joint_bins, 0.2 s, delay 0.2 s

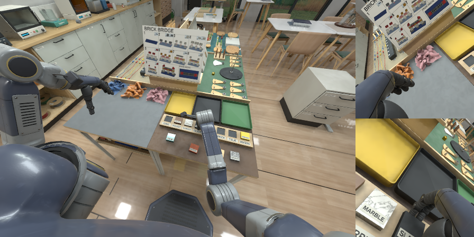R joints -38 31 15 75 -23 -72 24, 563 4 39, 0 -1 -100, 100 -1 0, 43, tips 15 18 124, 24 77 125, 6 76 125, -10 43 56, -22 42 51. L joints -95 -67 142 113 74 -108 8, 367 410 318, 0 0 -100, -100 0 0, 96, tips 15 12 123, 21 -106 124, 4 -106 125, -13 -107 122, -28 -104 102. Torso joints 533. Base. Head 15 51. Camera 106 22 649, 60 16 -78, 26 -97 0

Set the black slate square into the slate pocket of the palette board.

128 128 128 128 128 128 128 120 127 116 130 129 136 129 128 136 130 128 128 128 128 128 128 128 128 128 128 128 128 128 255 128 128 128 128 128 128 128 128 128 128 128 128 128 128 128 128 128 128 128 128 128
